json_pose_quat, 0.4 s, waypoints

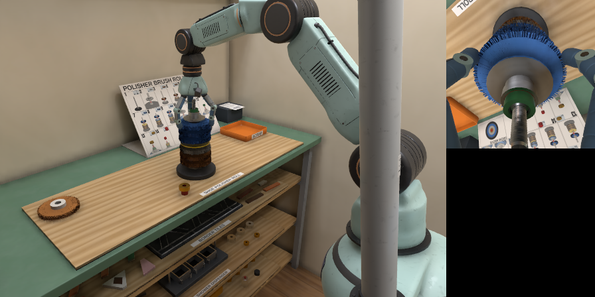R 565 -21 198, 0 0 -100, 89 46 0, 100, tips 0 -59 147, 51 30 147, -49 28 146. Base. Camera -182 671 535, 61 -68 -40, -75 -67 0
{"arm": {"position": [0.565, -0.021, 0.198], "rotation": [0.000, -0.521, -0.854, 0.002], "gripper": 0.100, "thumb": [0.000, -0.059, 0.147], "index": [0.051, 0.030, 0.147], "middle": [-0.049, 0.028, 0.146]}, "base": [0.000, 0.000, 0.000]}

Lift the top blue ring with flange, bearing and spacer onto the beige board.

{"arm": {"position": [0.566, -0.021, 0.243], "rotation": [0.001, -0.514, -0.858, 0.000], "gripper": 0.085, "thumb": [0.000, -0.035, 0.145], "index": [0.020, 0.012, 0.142], "middle": [-0.019, 0.011, 0.141]}}
